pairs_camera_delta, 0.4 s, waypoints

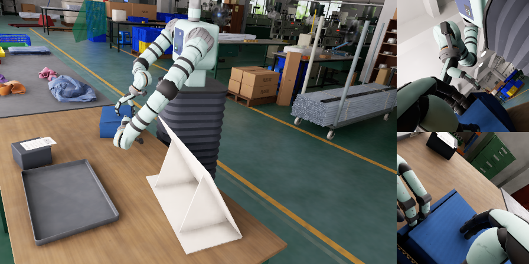R -376 -96 1503, -3 91 42, -97 7 -22, 59, tips 13 3 105, 18 75 105, 4 75 106. L -355 -32 1443, -23 17 96, 3 98 -17, 24, tips 12 -21 105, 18 -58 105, 3 -58 105. Base. Camera 1462, 10 -91 -40

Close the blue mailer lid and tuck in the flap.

R: position x=+0 y=+4 z=+2 rotation rx=+0.2 ry=+0.4 rz=-0.9 grip=+2 thumb thumb_x=+0 thumb_y=+0 thumb_z=+0 index index_x=+0 index_y=+0 index_z=+0 middle middle_x=+0 middle_y=+3 middle_z=+0 | L: position x=+4 y=-4 z=-15 rotation rx=-0.4 ry=+0.1 rz=-0.1 grip=-4 thumb thumb_x=+0 thumb_y=+1 thumb_z=+0 index index_x=-1 index_y=+5 index_z=-1 middle middle_x=+0 middle_y=+3 middle_z=+0 | base forward=+0 left=+0 turn_left=+0.0
